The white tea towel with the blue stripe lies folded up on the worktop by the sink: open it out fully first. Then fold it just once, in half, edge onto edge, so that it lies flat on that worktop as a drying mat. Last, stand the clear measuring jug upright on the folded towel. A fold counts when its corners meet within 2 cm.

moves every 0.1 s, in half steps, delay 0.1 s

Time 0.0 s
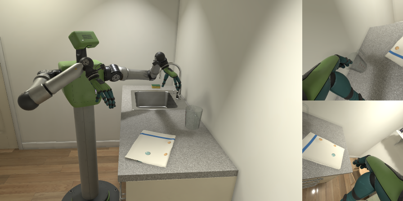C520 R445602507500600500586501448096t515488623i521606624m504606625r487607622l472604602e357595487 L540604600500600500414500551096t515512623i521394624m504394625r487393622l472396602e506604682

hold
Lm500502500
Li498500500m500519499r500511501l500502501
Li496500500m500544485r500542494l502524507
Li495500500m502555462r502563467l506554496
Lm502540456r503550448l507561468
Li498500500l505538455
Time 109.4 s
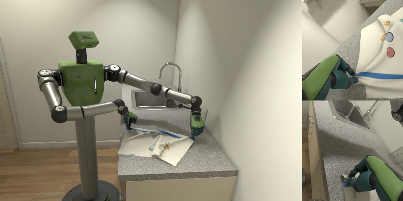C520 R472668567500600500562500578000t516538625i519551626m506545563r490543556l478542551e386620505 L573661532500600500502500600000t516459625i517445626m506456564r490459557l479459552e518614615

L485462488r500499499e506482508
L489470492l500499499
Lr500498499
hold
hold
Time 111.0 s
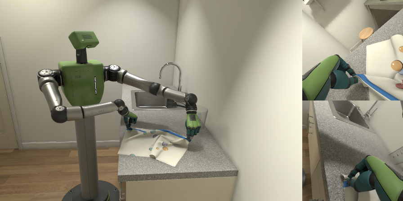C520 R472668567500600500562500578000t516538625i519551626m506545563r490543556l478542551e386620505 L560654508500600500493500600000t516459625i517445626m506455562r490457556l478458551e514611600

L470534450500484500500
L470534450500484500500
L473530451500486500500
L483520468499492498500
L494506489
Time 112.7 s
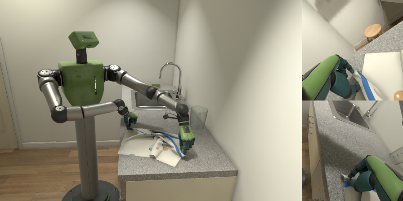C520 R472668567500600500562500578000t516538625i519551626m506545563r490543556l478542551e386620505 L552663494500600500480500598020t515478624i515429625m506456572r490459563l478461556e510614592

L502482504r500500502
L503456510l501500502
L507442521500498500500m500501501r500501501e521474527
L511450535501494502500
L519470558501488502500
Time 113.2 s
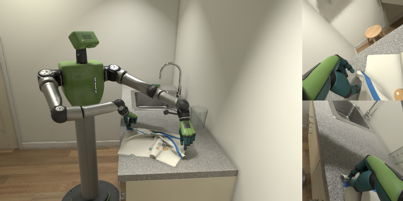C520 R472668567500600500562500578000t516538625i519551626m506545563r490543556l478542551e386620505 L553655496501600500480500598021t515478625i515428625m507456574r490459566l479461559e512611596

L525492584500480500500
L531506599500474500500
L534510604498472501500
L531512599500474500500
L531516599501474502500
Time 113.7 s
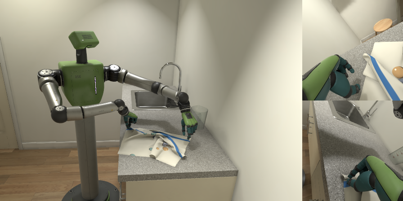C520 R472668567500600500562500578000t516538625i519551626m506545563r490543556l478542551e386620505 L561653521501600500459501591020t515478625i515429625m507457574r490460566l479461560e520612624

L522524581501480502500
L514536562500488500500
L505548545
L500556531
L498544519e498502517
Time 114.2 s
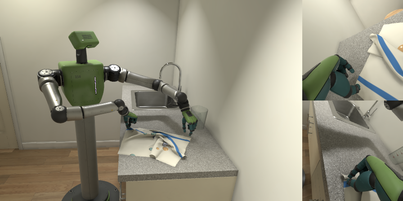C520 R472668567500600500562500578000t516538625i519551626m506545563r490543556l478542551e386620505 L565662539500600500448500585020t515478625i515429625m507457574r490460566l479461560e520614639

hold
hold
L499500498
hold
R506498499 L498504501
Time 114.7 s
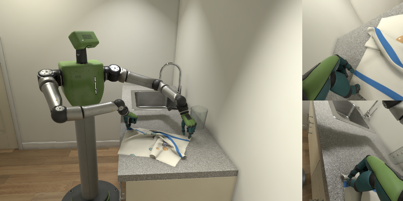C520 R472668567500600500562500578000t516538625i519551626m506545563r490543556l478542551e386620505 L565666541500600500448500585020t515478625i515429625m507457574r490460566l479461560e520613640

R514496497 L496510502
R518496495 L496514502
R513496495 L498514501
R507496496 L498516501
R504498498 L500518500
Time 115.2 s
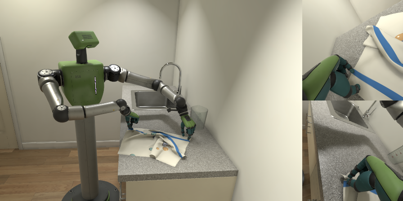C520 R475667566500600500562500578000t516538625i519551626m506545563r490543556l478542551e388620506 L564669541500600500448500585020t515478625i515429625m507457574r490460566l479461560e519614641

L500512500
hold
L501506502
hold
Lt501499499
L500504500i499500500
hold
L500502500t500496500i500504500
hold
Li500504500
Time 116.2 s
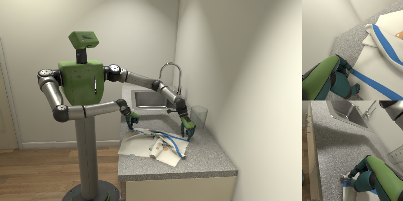C520 R475667566500600500562500578000t516538625i519551626m506545563r490543556l478542551e388620506 L564670541500600500448500585017t515476624i515430625m507457574r490460566l479461560e519615640

Lt500497500i500504500
Li500504500
Lt500497500i500505500
Lt500497500i501505500
Lt500497500i501505500
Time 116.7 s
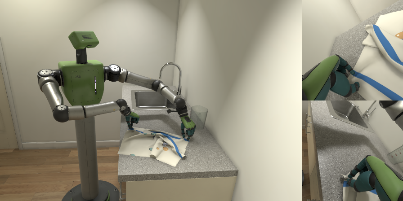C520 R475667566500600500562500578000t516538625i519551626m506545563r490543556l478542551e388620506 L564670541500600500448501585012t515473624i515435625m507457574r490460566l479461560e519615640

Lt500497500i501505500
Lt500497500i500505500
Lt499497500i500505500
Lt499496500i500505500
Lt500496500i501505500
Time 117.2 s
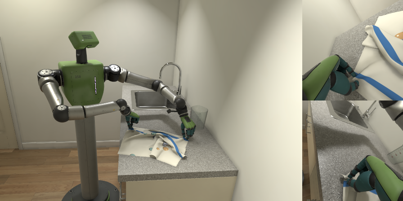C520 R475667566500600500562500578000t516538625i519551626m506545563r490543556l478542551e388620506 L564670541500600500448501585004t515468624i516442626m507457574r490460566l479461560e519615640

Lt500496500i501506500
Lt500496500i501506499
Lt500496500i501506499
Lt500495500
Lt500495500
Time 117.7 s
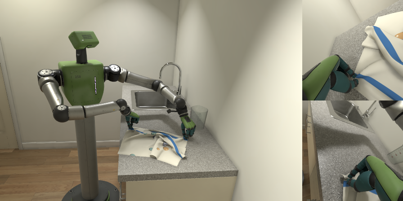C520 R475667566500600500562500578000t516538625i519551626m506545563r490543556l478542551e388620506 L564670541500600500448500585000t515464625i517449626m507457574r490460566l479461560e519615640

Lt500497499i500503499
Lt501492497i501508497m500500499r500500499l500500499
Lt501487496i502513496m500500497r500500497l500500497
Lt501485495i502514494
Lt501484495m500500497r500500497l501500497
Lm500500497r500500497l501499498
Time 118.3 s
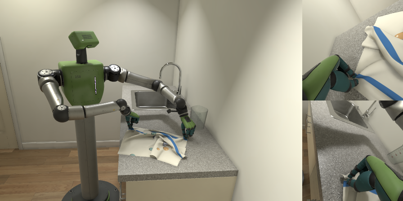C520 R475667566500600500562500578000t516538625i519551626m506545563r490543556l478542551e388620506 L564670541500600500448500585000t515463625i516449626m507457572r490460563l479461557e519615640

R500496500 L500496500m500500497l501499498
R500490500 L500484500m500500497r500500497l500500498
R501482497 L500470500m500500497l500500498
R502476495 L499464498m500500497r500499497l500500498
R501470488 L497460495m500500497l500499498
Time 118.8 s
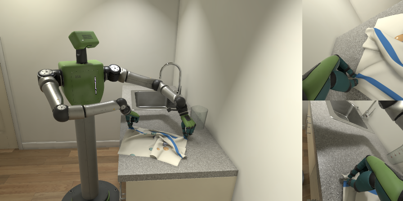C520 R475664565500600500562500578000t516538625i519551626m506545563r490543556l478542551e388618505 L564666541500600500448500585000t515463625i516448626m507457567r490460559l479460554e520613641

R501462479 L497454490m500500497
R502456474 L499450489m500499498r499499499l500499499
R505454475 L498450488r499499499l500499499
R503466480 L497462490m500499499
Lm500499499r500499499
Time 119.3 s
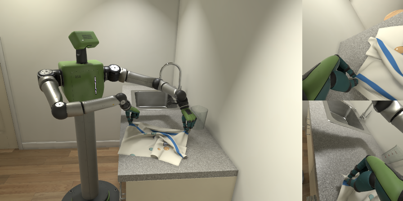C520 R476654560500600500562500578000t516538625i519551626m506545563r490543556l478542551e387613503 L564654538500600500448500585000t515463625i517448626m507456563r490459557l478459551e520610639

L500498500
R501500502 Lr500498499
hold
hold
hold
R500468473502506495500e482482482 L502468486493498495500
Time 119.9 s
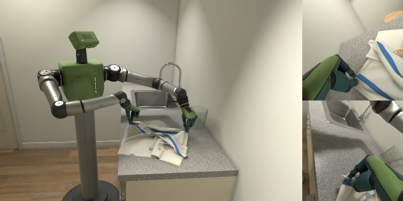C520 R476653559500600500562500578000t516538625i519551626m506545563r490543556l478542551e388613503 L563653538500600500448500585000t515463625i517448626m507455563r490457556l478458551e520610638

R499434446504512487500 L502436474486496489500
R498420431505516484500 L501420468484496486500
R500424435505516484500 L502422470484496486500
R501424436506516486500 L501424468485498488500
R498424436506516486500 L501426468485498488500e503484489
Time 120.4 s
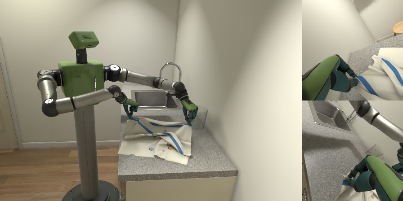C520 R476636545513599503571489570000t516538625i519551626m506545563r490543556l478542551e379607497 L564635531511599487446516583000t515463625i517448626m507455563r490457556l478458551e521608637

R498424436505516484500 L502424470484496486500
R499426437505514484500e466478482 L502424470484496486500
R499424437508514485500e469476484 L501424468482496487500
R500424435507516483500 L503424467482496487500
R501426436505516484500 L502424470484496486500
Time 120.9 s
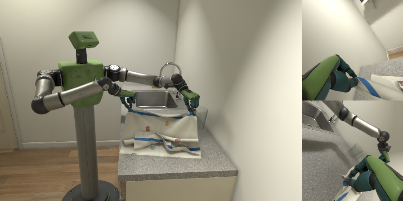C520 R477612526529595507578472557000t516538625i519551626m506545563r490543556l478542551e368601491 L566613521524593472447537576000t515463625i517448626m507455563r490457556l478458551e522604632

R501426436506516486500 L502426470484496486500
R499422437505516484500 L502426470484496486500
R498424440505516484500 L504424469484496486500
R499424442505516484500 L502424470484498486500
R500422444506516486500e487472496 L502422470484498486500
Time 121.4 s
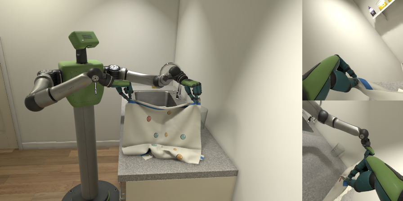C520 R477592509544590506580458543000t516538625i519551626m506545563r490543556l478542551e363596489 L567592512537584459451555568000t515463625i517448626m507455563r490457556l478458551e522601624

R500418448506516486500e489468497 L503420471485496488500
R502416452505516484500e494468497 L501418472485496488500
R502416456505516484500 L501416472484496486500e497476468
R502412461505516484500 L501412472482496487500
R501410463505516484500 L501410475482496487500
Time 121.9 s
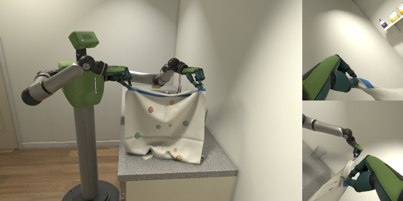C520 R478568496557582503578445529000t516538625i519551626m506545563r490543556l478542551e362587488 L568568503547572449456570557000t515463625i517448626m507455563r490457556l478458551e521596614

R501410468505516484500 L501410477484496486500
R502406470505516484500 L501408477484496486500
R502408470505516484500e505456506 L501410475484496486500
R501410468505516484500e505454509 L501410475484496486500
R501410468505516484500e508456512 L501410475484496486500
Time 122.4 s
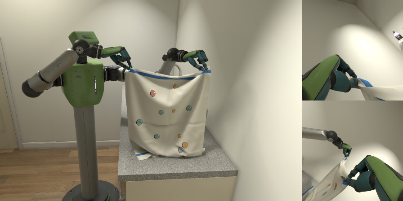C520 R479543487568573498572433514000t516538625i519551626m506545563r490543556l478542551e364576490 L569543496557557441463582544000t515463625i517448626m507455563r490457556l478458551e518588602

R502408470505516484500e514456513 L501408475484496486500
R501406468505516484500e515454515 L502408474484496486500
R501408468505516484500e516452519 L501410475484498486500
R504408469505516484500e518450522 L501410475482498487500
R504408469505516484500 L502410474482496487500
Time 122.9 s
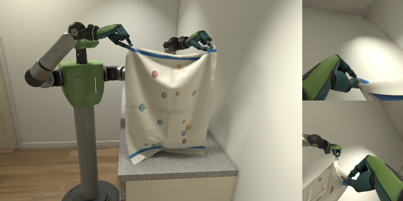C520 R480518478577563491563423501000t516538625i519552626m506545563r490543556l478542551e368564495 L569518489565540435473592530000t515463625i517448626m507455563r490457556l478458551e511575590

R502408470505516484500 L502410474484496486500
R502410470505516484500 L501412477485496488500
R503418471504514487500 L501418479485496488500
R502446481502510490500 L499446485489496492500
R501480493 L499480494495498496500
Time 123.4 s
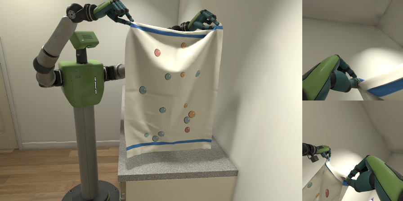C520 R481496471583554484553416490000t515539625i519551626m506545563r490543556l478542551e375551503 L570496483570525433482597517000t515463625i517448626m507455563r490457556l478458551e496558578

hold
hold
hold
R497500499
hold
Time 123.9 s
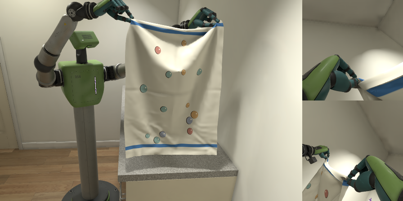C520 R481496471583553483552415490000t515539625i519551626m506545563r490543556l478542551e375551503 L570496483570524433483597516000t515463625i517448626m507455563r490457556l478458551e496557578

hold
hold
hold
hold
hold
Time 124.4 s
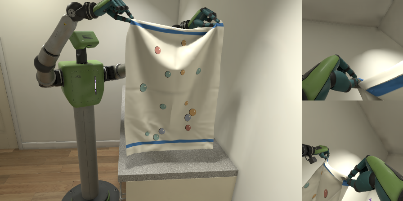C520 R481496471583553483552415490000t515539625i519551626m506545563r490543556l478542551e375551503 L570496483571524433483597516000t515463625i517448626m507455563r490457556l478458551e496557578

hold
hold
hold
hold
hold
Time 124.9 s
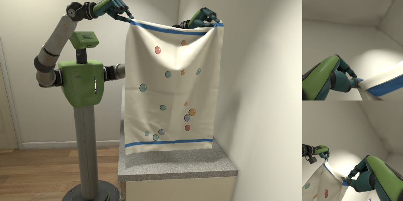C520 R481496471583553483552415490000t515539625i519551626m506545563r490543556l478542551e375551503 L570496483571524433483597516000t515463625i517448626m507455563r490457556l478458551e496557578

hold
hold
hold
hold
hold
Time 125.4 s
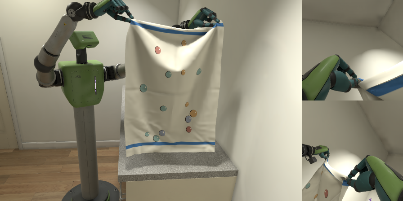C520 R481496471583553483552415490000t515539625i519551626m506545563r490543556l478542551e375551503 L570496483571524433483597516000t515463625i517448626m507455563r490457556l478458551e496557578

hold
hold
hold
hold
hold
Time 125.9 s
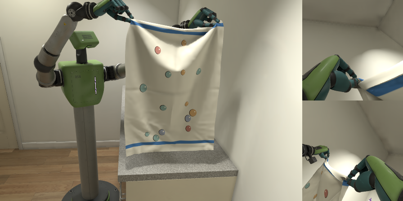C520 R481496471583553483552415490000t515539625i519551626m506545563r490543556l478542551e375551503 L570496483571524433483597516000t515463625i517448626m507455563r490457556l478458551e496557578

hold
hold
hold
hold
hold
hold
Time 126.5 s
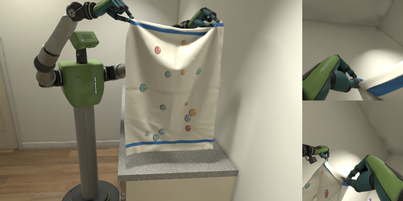C520 R481496471583553483552415490000t515539625i519551626m506545563r490543556l478542551e375551503 L570496483571524433483597516000t515463625i517448626m507455563r490457556l478458551e496557578

hold
hold
hold
hold
hold
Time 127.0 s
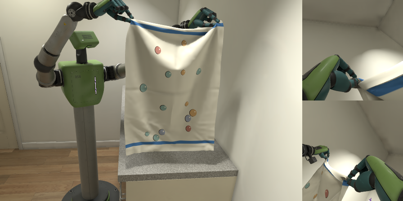C520 R481496471583553483552415490000t515539625i519551626m506545563r490543556l478542551e375551503 L570496483571524433483597516000t515463625i517448626m507455563r490457556l478458551e496557578

hold
hold
hold
hold
R500522500 L500522500501500502500
R500544500 L500544500
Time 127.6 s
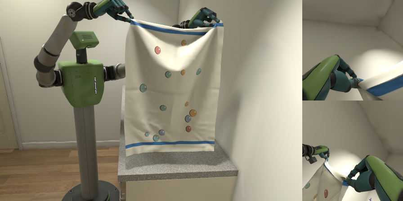C520 R481497471583553483552415490000t515539625i519551626m506545563r490543556l478542551e374553502 L570497483570524433482597516000t515463625i517448626m507455563r490457556l478458551e497560579

R502554499501500502500e471536470 L504558500503500501500
R499554503 L501554502503500501500e535552520
R497552511501500502500 L498550510504500503500
R498554514502498504500 L498552514
R499550525502494504500 L498550526503498505500
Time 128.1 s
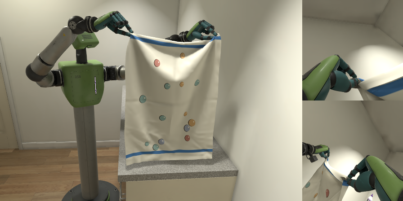C520 R481510472582554483553416490000t515539625i519551626m506545563r490543556l478542551e368561496 L570510484570527434481596519000t515463625i517448626m507455563r490457556l478458551e505572583

R496548536501492506500 L497548538506498508500
R493546544501492506500 L493546544509498509500
R493546548501490506500 L496548545509498509500
R495552547501490506500 L494550546506498508500
R495550547501490506500 L495550547506496508500e526530554
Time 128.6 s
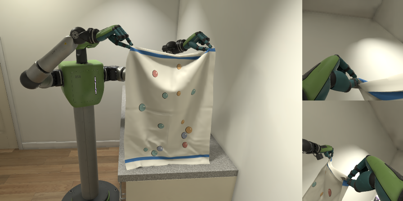C520 R480525484580559490558419493000t515539625i519551626m506545563r490543556l478542551e361570491 L568526497569536437473593524000t515463625i517448626m507455563r490457556l478458551e515587596

R493554551500488509500 L495552552510496511500
R493556556499486512500e482518491 L494554555512496514500
R494560557499486512500e485518492 L494558557510496515500
R495560559499484512500e487522493 L493560560510496515500
R494564562499484512500 L494562562512496514500
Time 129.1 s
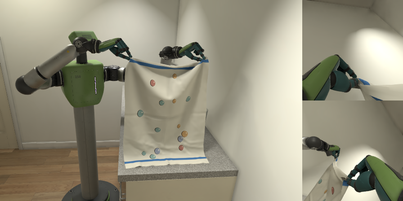C520 R478539498576565498565424500000t515539625i519551626m506545563r490543556l478542551e357575489 L567540510567547443463588530000t515463625i517448626m507455563r490457556l478458551e520593609

R494562562498484510500 L495562561513496516500
R494564562498484510500 L495562561513494516500
R495562561499484512500 L495560559510494515500
R495562559499484512500 L493560560510496515500
R494562562499484512500 L494562562513496516500
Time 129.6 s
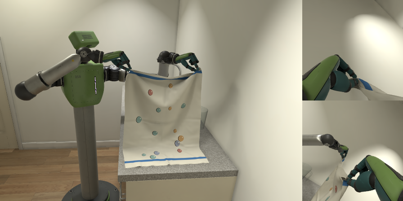C520 R476558516568573509572431512000t515539625i519551626m506545563r490543556l478542551e356584487 L565559529562563452449578537000t515463625i517448626m507455563r490457556l478458551e522599630

R494564562499484512500e502516499 L495562561513494516500
R494562562498484510500 L495562559512494514500
R493564560498486510500 L493562560512496514500e493494573
R494564562499486512500 L493562560511496517500e489488575
R494562562497484513500 L495562561511496517500
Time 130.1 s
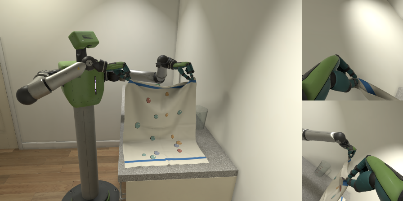C520 R474576534559579516576439523000t515539625i519551626m506545563r490543556l478542551e357589487 L563576546554575462437566542000t515463625i517448626m507455563r490457556l478458551e521599649

R495558556498486510500 L495558556512496514500
R496536536498490505500 L496536536
R498514514 L497512513502498504500
L500500500
R502500499501500502500 L502498499501500502500
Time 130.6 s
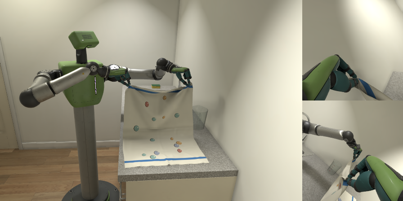C520 R473584542554582519576443530000t515539625i519551626m506545563r490543556l478542551e360592488 L562584554550580467432559543000t515463625i517448626m507455563r490457556l478458551e518597659

hold
R499498498 L500500500
hold
hold
R499526528499494503500 L498526526505498504500
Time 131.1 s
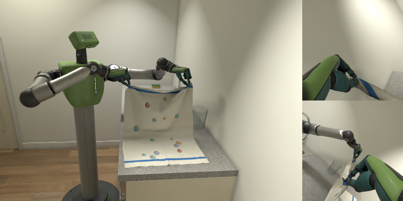C520 R473584541553582520577443529000t515539625i519551626m506545563r490543556l478542551e360591488 L562584554549581468432559544000t515463625i517448626m507455563r490457556l478458551e518597658

R496552554497490506500 L495552552507496510500
R494562566497488506500 L496560565506496512500
R493560565497486506500 L495558564506496512500
R493560565495486507500 L494558562506496512500
R494560566495488507500e527512509 L495560564506496512500
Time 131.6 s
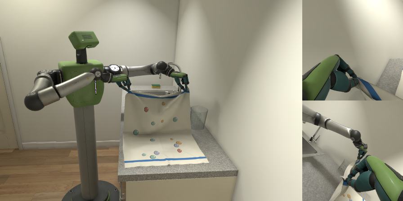C520 R471598556547585522576448539000t515539625i519551626m506545563r490543556l478542551e364596489 L560598568543587474426550544000t515463625i517448626m507455563r490457556l478458551e512589674

R494560566495488507500 L493560565506496512500
R493560565495488507500 L493558565507496514500
R494560566497488506500 L495558564507498514500
R494560566497488506500 L495560564506498512500
R492560567495488507500 L495560564506496512500
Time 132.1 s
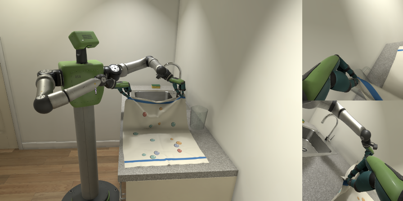C520 R469616576538590524574455550000t515539625i519551626m506545563r490543556l478542551e374603493 L558616587532593482418537545000t515463625i517448626m507455563r490457556l478458551e498574690

R492560567495488507500 L495560564506496512500e465476527
R493558565497488506500 L495560564506496512500
R494560566497486506500 L493560565506496512500
R494560566495486507500 L493560565506496512500
R495560564495488507500 L495560564506496512500
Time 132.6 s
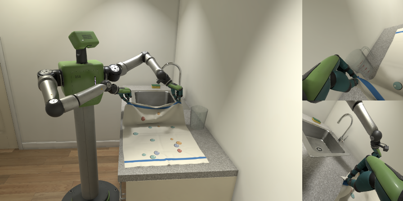C520 R467633594529593523570463561000t515539625i519551626m506545563r490543556l478542551e385610501 L556633605521597488413525543000t515463625i517448626m507455563r490457556l478458551e489567696

R494560566495488507500 L496562565506496512500
R494560566496488505500 L495560564506496512500
R493558565496488505500 L494560562506496512500
R494558562497488506500e534538543 L494558562508496512500
R495554559497490506500e524560551 L495556556508496512500
